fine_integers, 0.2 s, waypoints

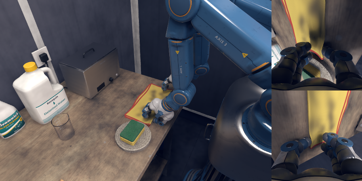R 432 -104 34, 56 2 -83, 83 2 56, 23, tips 0 -24 116, 15 21 118, -15 22 118. L 423 108 36, 56 2 -83, -83 -2 -56, 22, tips 0 23 116, 15 -21 117, -15 -21 118. Camera 161 608 647, 44 -64 -63, -85 -53 -5
43179,-10400,3438,18634,19050,5907,2328,0,-2436,11641,1495,2147,11752,-1522,2156,11751,42342,10774,3591,-18999,18547,-5684,2157,0,2277,11584,1530,-2136,11725,-1516,-2145,11754

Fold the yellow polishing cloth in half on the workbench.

41935,-10383,3702,18627,19045,5918,2242,0,-2402,11668,1499,2186,11760,-1553,2146,11753,41034,10713,3756,-19003,18550,-5675,2203,0,2326,11574,1531,-2205,11796,-1527,-2202,11748
